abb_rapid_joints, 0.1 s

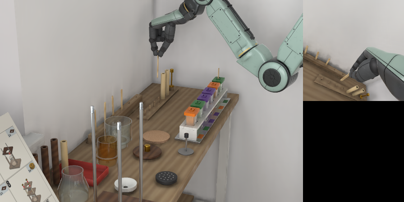R joints -36 21 115 6 -89 -7, 543 384 222, 13 11 -99, 69 70 17, 0, tips 19 49 148, 22 64 150, 8 54 76, -14 52 68. Torso joints 653. Base. Camera -1054 955 681, 88 -30 -35, -32 -95 1
MoveAbsJ [-35.6,20.8,114.8,6.5,-89.5,-7.5], vmax, fine, tool0;
g_MoveTo 0.0;
Set_thumb [19.4,49.4,148.2];
Set_index [22.1,64.5,150.1];
Set_middle [8.3,53.6,76.0];
Set_ring [-13.7,52.0,67.7];
Set_torso [653.3];
Set_base [0.0,0.0,0.0];

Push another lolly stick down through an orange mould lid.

MoveAbsJ [-32.0,18.4,119.0,8.9,-92.1,-9.7], vmax, fine, tool0;
g_MoveTo 0.2;
Set_thumb [21.9,63.4,143.3];
Set_index [24.3,50.4,144.9];
Set_middle [8.3,52.9,76.6];
Set_ring [-13.7,51.3,68.0];
Set_base [0.1,0.0,0.0];
